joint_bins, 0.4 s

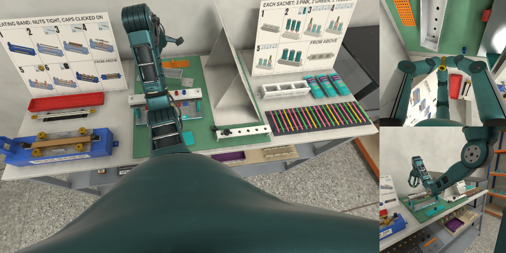R joints -8 48 98 -16 -101 -143, 638 77 168, 22 22 -95, -84 53 -7, 9, tips 0 -12 152, 11 6 152, -12 7 152. Torso joints 557. Base. Head -7 62. Camera 94 -8 632, 47 -6 -88, -12 -99 0

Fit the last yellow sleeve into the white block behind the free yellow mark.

128 125 127 128 131 129 0 128 128 128 128 128 128 128 127 128 155 128 128 128 128 128
